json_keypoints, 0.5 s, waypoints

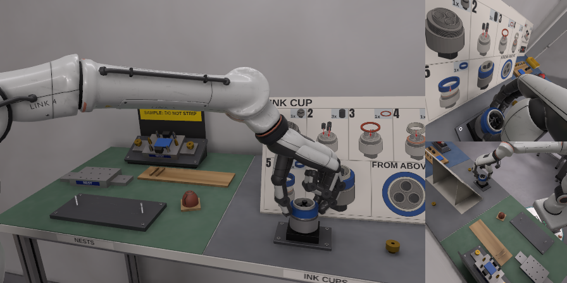R 624 -266 961, 1 1 -100, 78 -63 0, 52, tips 21 29 177, 34 102 178, 9 103 178, -14 61 80, -31 60 72. Camera -6 -560 1350, 72 62 -33, 64 -77 -6
{"arm": {"points": [623.0, -266.7, 1080.9, 595.6, -243.5, 960.9, 651.8, -288.5, 961.0], "thumb": [20.8, 29.2, 176.5], "index": [34.1, 102.2, 178.1], "middle": [9.3, 102.7, 178.3], "ring": [-14.4, 60.8, 79.6], "little": [-31.2, 59.5, 72.3]}}

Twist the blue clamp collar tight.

{"arm": {"points": [625.6, -266.4, 1081.0, 622.4, -238.7, 960.9, 629.1, -295.0, 961.2], "thumb": [21.9, 41.3, 174.5], "index": [33.1, 97.1, 177.1], "middle": [8.7, 95.3, 176.3], "ring": [-14.9, 60.9, 79.1], "little": [-30.5, 59.2, 72.9]}}
